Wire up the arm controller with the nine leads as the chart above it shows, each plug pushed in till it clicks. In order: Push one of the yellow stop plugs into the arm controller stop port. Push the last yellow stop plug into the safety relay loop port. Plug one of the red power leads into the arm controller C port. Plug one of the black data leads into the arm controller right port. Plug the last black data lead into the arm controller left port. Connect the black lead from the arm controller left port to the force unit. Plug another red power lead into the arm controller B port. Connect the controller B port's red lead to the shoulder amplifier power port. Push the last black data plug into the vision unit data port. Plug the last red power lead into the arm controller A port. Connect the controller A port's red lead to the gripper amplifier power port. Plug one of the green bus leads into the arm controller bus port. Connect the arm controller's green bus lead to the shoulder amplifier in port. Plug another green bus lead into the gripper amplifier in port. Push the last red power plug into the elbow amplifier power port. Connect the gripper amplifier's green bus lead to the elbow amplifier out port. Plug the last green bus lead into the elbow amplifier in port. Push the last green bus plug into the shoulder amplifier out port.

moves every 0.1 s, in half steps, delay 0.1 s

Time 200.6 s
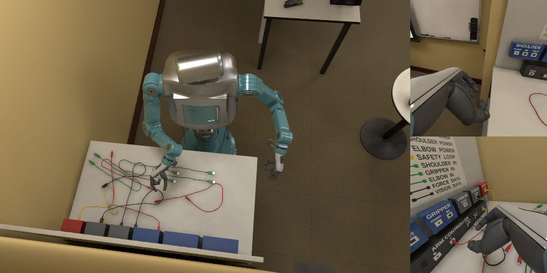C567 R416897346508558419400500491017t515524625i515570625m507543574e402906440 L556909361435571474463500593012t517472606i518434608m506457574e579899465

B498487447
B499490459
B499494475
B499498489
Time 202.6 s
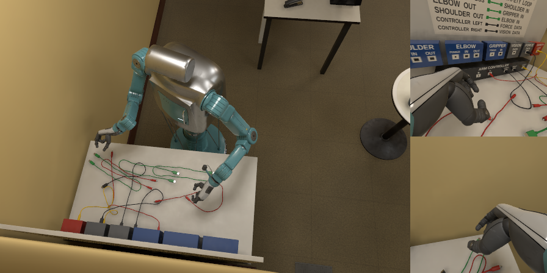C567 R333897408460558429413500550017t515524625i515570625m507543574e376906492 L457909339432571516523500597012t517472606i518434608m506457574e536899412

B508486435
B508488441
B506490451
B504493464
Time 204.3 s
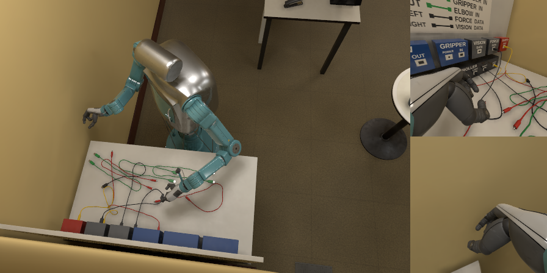C567 R314897438445558440426500567017t515524625i515570625m507543574e374906511 L431913341441574533549500587012t517472606i518434608m506457574e521894398

L597542467493520489500
L595548468493522489500
L589552473492522491500
L568560485492518491500
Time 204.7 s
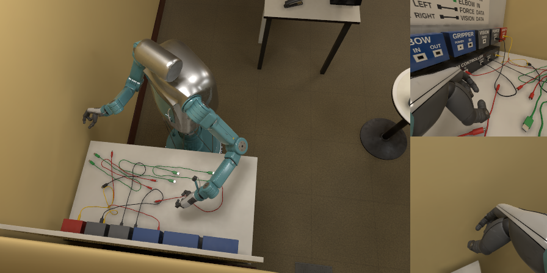C567 R314897438445558440426500567017t515524625i515570625m507543574e374906511 L452923334452579538562500579012t517472606i518434608m506457574e526889397

L544564496494514492500
L515556505496508494500
L497540508497504497500
L494522506
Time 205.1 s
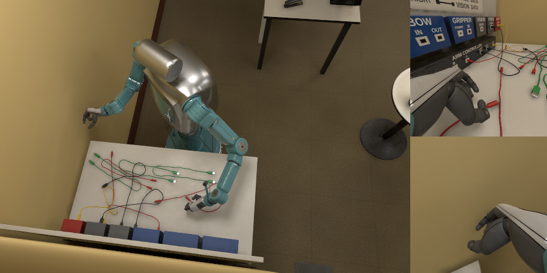C567 R314897438445558440426500567017t515524625i515570625m507543574e374906511 L460935334459583538568500573012t517472606i518434608m506457574e524891397

hold
hold
L499500502
L497498503
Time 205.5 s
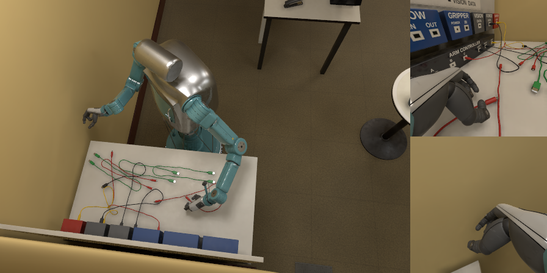C567 R314897438445558440426500567017t515524625i515570625m507543574e374906511 L459937334459583538568500573012t517472606i518434608m506457574e524891398

L488490511
L478482522
L474490527
L477506526502498501500
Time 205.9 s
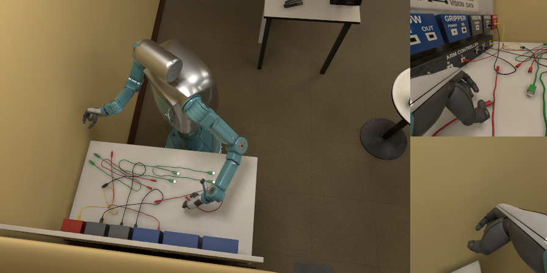C567 R314897438445558440426500567017t515524625i515570625m507543574e374906511 L455935338459583538568500573012t517472606i518434608m506457574e525891400

L489526513
L500536500
L506538496
L506532496
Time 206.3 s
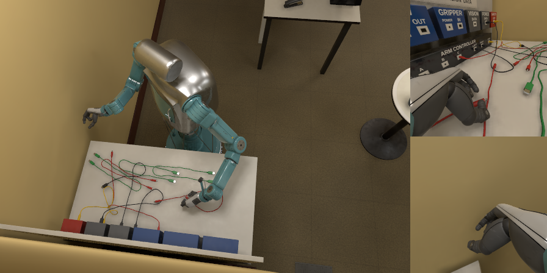C567 R314897438445558440426500567017t515524625i515570625m507543574e374906511 L454941339459583539568500573012t517472606i518434608m506457574e523893401

L504526495
L503520497
L503510499
hold
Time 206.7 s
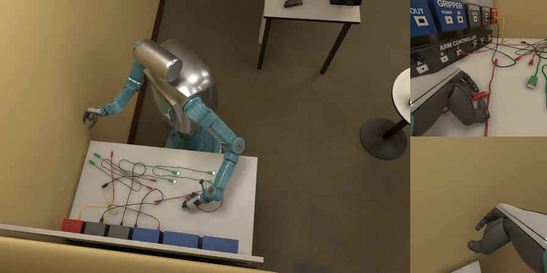C567 R314897438445558440426500567017t515524625i515570625m507543574e374906511 L455945339458582538568500574012t518473606i518434608m506457574e521894401

hold
Lt500497500i500503500
Lt500495500i500505500
L500504500
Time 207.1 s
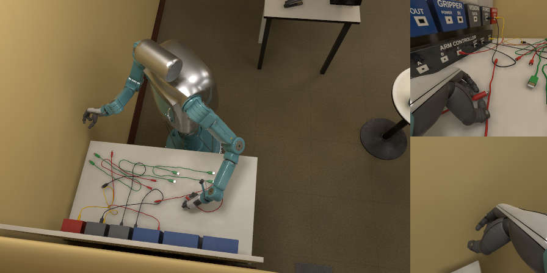C567 R314897438445558440426500567017t515524625i515570625m507543574e374906511 L455945339459583538568500574010t518471606i518436608m506457574e521894401

Li501505500
Li501505500
Lt499498500
Lt499498500i500505500
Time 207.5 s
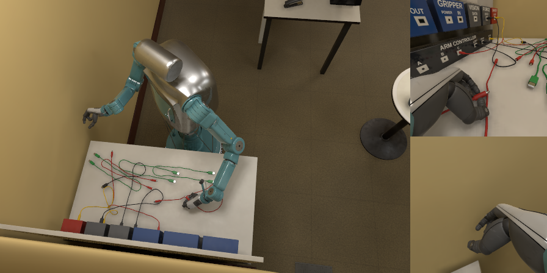C567 R314897438445558440426500567017t515524625i515570625m507543574e374906511 L455945339459583538568500574004t518468606i519441608m506457574e521894401

Lt499497500i500505500
Li499500500
L502504501t500494497i501506497m500500499
Lt501487493i502512492m500500497
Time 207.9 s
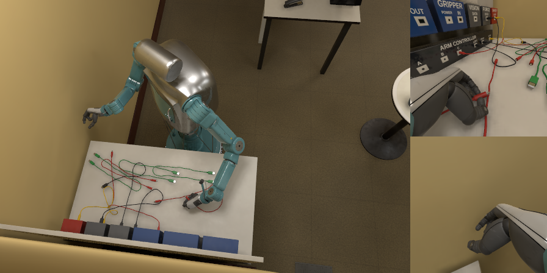C567 R314897438445558440426500567017t515524625i515570625m507543574e374906511 L455945339459583538568500574001t518466606i518443608m506457574e521894401

Lt502482489i504517488
L500500500i502516489m500500497
L500478500500498500500t502481489i499517489m500500497
L500456500501492498500m500500497
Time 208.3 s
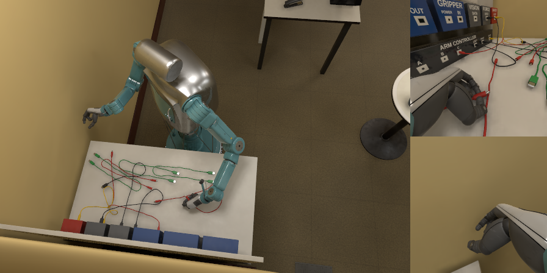C567 R314897438445558440426500567017t515524625i515570625m507543574e374906511 L455944339459583538567500574000t517464605i520444607m506457570e522894401

L497448497499476497500t503486492i502514492m500500497
L494452494498460499500t502490495i501510495m500500497
L489458488500450500500t502491496i501509496m500500497e502514545
L487464483500446500500t502489494i502510494m500500497e484524543
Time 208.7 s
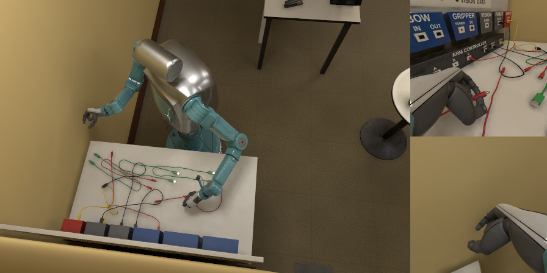C567 R314897438445558440426500567017t515524625i515570625m507543574e374906511 L454934337452583526546499589000t518465606i519444608m507456566e525894407

L482470477498446499500t502487492i503512492m500500497e466534537
L481478475498446499500t503485491i503514490m500499498
L482486473498446499500t503483490i503516489
L480492470499446497500t503482489i504517489m500499499
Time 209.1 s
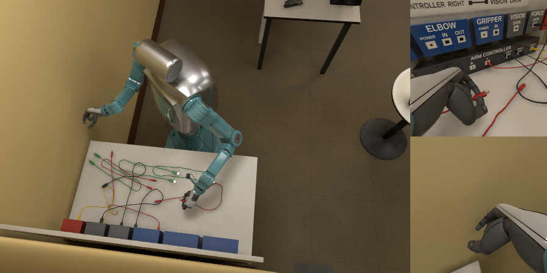C567 R314897438445558440426500567017t515524625i515570625m507543574e374906511 L450929331446584504508500600000t518465606i519445607m507456563e515902415

L480498470501446498500m500499499
L479504470501446498500e412536511
L480510470501446498500e427524499
L480514470501446498500e439516488
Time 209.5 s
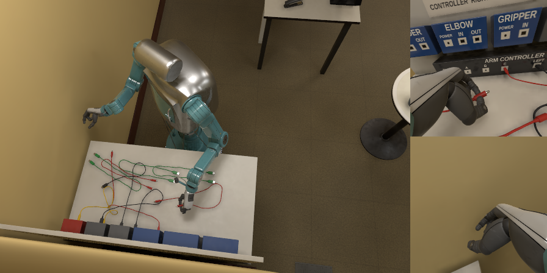C567 R314897438445558440426500567017t515524625i515570625m507543574e374906511 L446929323449584483468500595000t518465606i519445607m507455562e497910416

L482516471499446497500e444510479
L482516471499446496500e444506471
L482518471501446498500e445502463
L483518469501446498500e446498454
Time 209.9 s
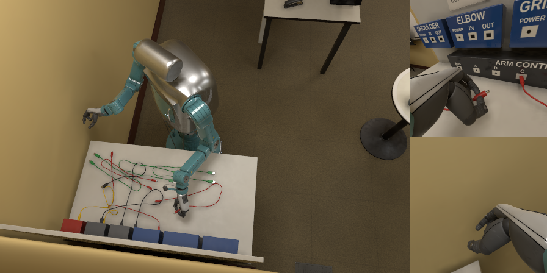C567 R314897438445558440426500567017t515524625i515570625m507543574e374906511 L442933316460585465434500575000t518465606i519445607m507455562e486911410

L484518467501446498500e446492446
L485518468501446498500e444486439
L487518464501446498500e436480439
L485518461501446498500e430472439
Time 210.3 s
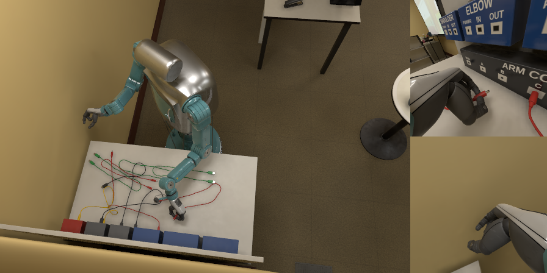C567 R314897438445558440426500567017t515524625i515570625m507543574e374906511 L440937309478585453410501543000t519465606i519445608m507455562e473908398

L487514462500450500500e428468444
L491510465500458500500
L492506466502474501500
L492502466502488501500
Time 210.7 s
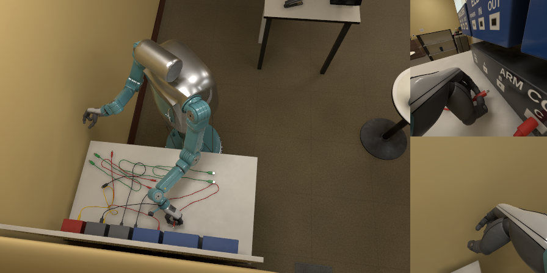C567 R314897438445558440426500567017t515524625i515570625m507543574e374906511 L438939300493586449401501514000t519465606i519445608m507455562e459901387

L497500478500496500500t502484490i504516489
Lt501488493i503512492m500500499
Lt501492496i502509495
Li501508495
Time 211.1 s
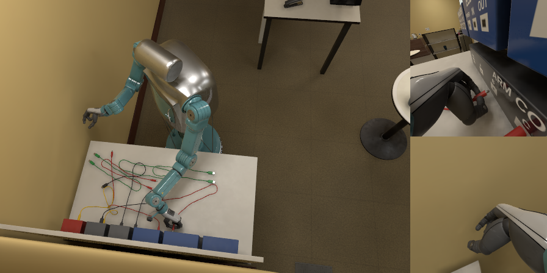C567 R314897438445558440426500567017t515524625i515570625m507543574e374906511 L438939298494586449401501512000t519465606i519445608m507455562e457899385

L500502500i502508495
L501502496m500500501
L503504492502498501500
L501502485
